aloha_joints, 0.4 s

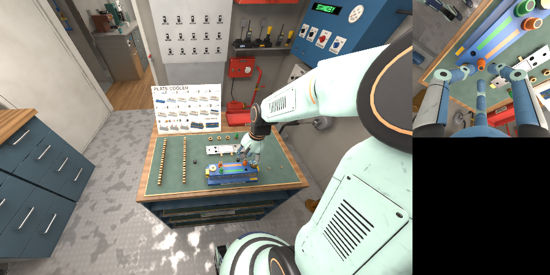R joints 2 10 125 0 42 -20, 377 -11 148, 0 0 -100, 95 31 0, 28, tips 0 -22 147, 19 11 146, -19 11 146. Torso joints 321. Base. Head -5 49. Camera 46 204 680, 66 -5 -75, -8 -100 0
[0.028, 0.169, 2.177, 0.000, 0.726, -0.341, 0.20, 0.000, -0.022, 0.147, 0.019, 0.011, 0.146, -0.019, 0.011, 0.146, 0.321, 0.000, 0.000, 0.000, -0.080, 0.849]

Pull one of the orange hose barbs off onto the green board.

[0.027, 0.178, 2.183, 0.000, 0.714, -0.340, 0.20, 0.000, -0.023, 0.147, 0.019, 0.011, 0.146, -0.019, 0.012, 0.146, 0.321, 0.000, 0.000, 0.000, -0.080, 0.849]
